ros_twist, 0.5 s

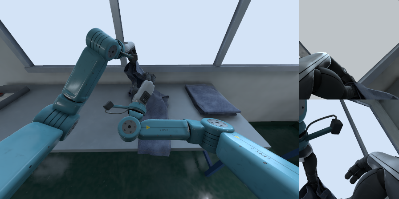R 550 38 338, 97 24 -10, 25 -77 59, 45, tips 15 17 124, 21 77 125, 4 77 125. L 674 77 377, 50 -16 -85, -85 14 -52, 0, tips 17 -40 125, 22 -53 126, 6 -47 126. Base. Head 0 40. Camera 160 0 556, 77 0 -64, 0 -100 0

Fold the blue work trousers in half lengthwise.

right_twist: {linear: {x: 0.009, y: 0.014, z: 0.012}, angular: {x: 0.14, y: -0.01, z: -0.12}}
right_gripper: {position: 0.044}
right_thumb: {thumb_x: 0.000, thumb_y: 0.000, thumb_z: 0.000}
right_index: {index_x: 0.000, index_y: 0.000, index_z: 0.000}
right_middle: {middle_x: 0.000, middle_y: 0.000, middle_z: 0.000}
left_twist: {linear: {x: 0.001, y: 0.001, z: 0.000}, angular: {x: 0.02, y: 0.03, z: 0.04}}
left_gripper: {position: 0.000}
left_thumb: {thumb_x: 0.000, thumb_y: 0.000, thumb_z: 0.000}
left_index: {index_x: 0.000, index_y: 0.000, index_z: 0.000}
left_middle: {middle_x: 0.000, middle_y: 0.000, middle_z: 0.000}
cmd_vel: {linear: {x: 0.000, y: 0.000}, angular: {z: 0.000}}
head: {pan: 0.00, tilt: 0.00}
